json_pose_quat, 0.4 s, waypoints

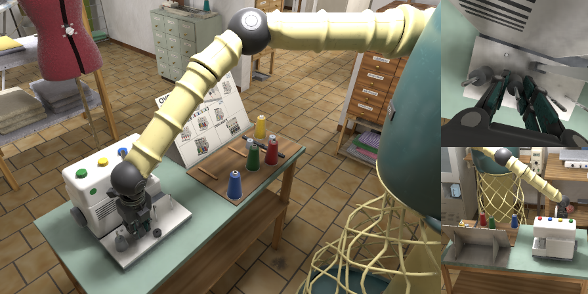R 808 247 66, 13 -9 -99, -42 -91 2, 28. Camera 402 705 794, 24 -76 -61, -95 -30 0
{"arm": {"position": [0.808, 0.247, 0.066], "rotation": [0.029, 0.973, -0.215, 0.075], "gripper": 0.028}}

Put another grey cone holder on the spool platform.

{"arm": {"position": [0.808, 0.247, 0.062], "rotation": [0.026, 0.972, -0.220, 0.080], "gripper": 0.042}}
